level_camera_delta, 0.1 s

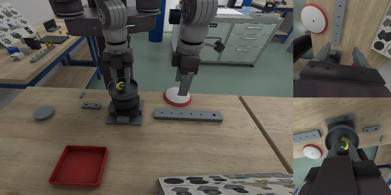R -91 311 428, 0 100 0, -100 0 5, 38. L 126 286 375, 0 100 0, -5 0 -100, 70. Base. Camera 499, 1 68 73, 100 -2 0

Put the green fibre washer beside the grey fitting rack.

R500506503500500500500 L500500500 B500500500
